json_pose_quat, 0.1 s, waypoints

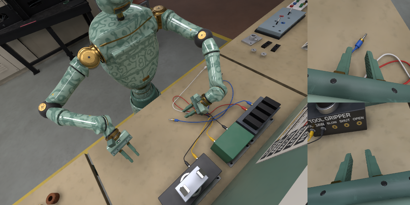R 552 -359 952, 76 9 -64, 12 -99 0, 28. L 528 7 871, -35 -68 -64, -89 45 0, 28. Base. Camera 788 -288 1596, -52 24 -82, 62 77 -17
{"right": {"position": [0.552, -0.359, 0.952], "rotation": [0.026, -0.904, -0.054, -0.422], "gripper": 0.028}, "left": {"position": [0.528, 0.007, 0.871], "rotation": [0.361, 0.475, -0.772, 0.222], "gripper": 0.028}, "base": [0.000, 0.000, 0.000]}

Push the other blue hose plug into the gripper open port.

{"right": {"position": [0.551, -0.358, 0.952]}, "left": {"position": [0.527, 0.005, 0.868], "rotation": [0.364, 0.467, -0.776, 0.218]}}
